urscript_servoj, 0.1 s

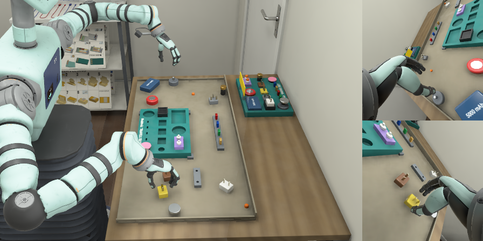R joints 31 72 -30 126 67 -77 69, 465 -269 853, -1 0 -100, 98 19 -1, 41, tips 12 12 105, 18 66 105, 3 66 106. L joints 27 86 -11 113 107 -69 19, 481 344 949, 0 0 -100, -85 53 0, 49, tips 13 -8 105, 18 -70 106, 4 -70 106. Torso joints 205. Base. Camera 513 -1069 1670, 1 81 -59, 100 -2 -1
servoj([0.5409, 1.2623, -0.5237, 2.2058, 1.1772, -1.3399, 1.1977]) # right
rq_move(126) # right
set_thumb([0.012, 0.012, 0.105]) # right
set_index([0.018, 0.066, 0.105]) # right
set_middle([0.003, 0.066, 0.106]) # right
servoj([0.4673, 1.4943, -0.1942, 1.9791, 1.8626, -1.2019, 0.3393]) # left
rq_move(99) # left
set_thumb([0.013, -0.008, 0.105]) # left
set_index([0.018, -0.070, 0.106]) # left
set_middle([0.004, -0.070, 0.106]) # left
set_torso([0.205])
set_base([0.000, 0.000, 0.0000])

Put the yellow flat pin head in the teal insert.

servoj([0.5113, 1.2257, -0.5438, 2.1873, 1.1099, -1.3163, 1.1875]) # right
rq_move(125) # right
set_thumb([0.013, 0.012, 0.105]) # right
set_index([0.018, -0.069, 0.106]) # left
set_middle([0.004, -0.071, 0.106]) # left
set_base([0.000, 0.000, 0.0004])
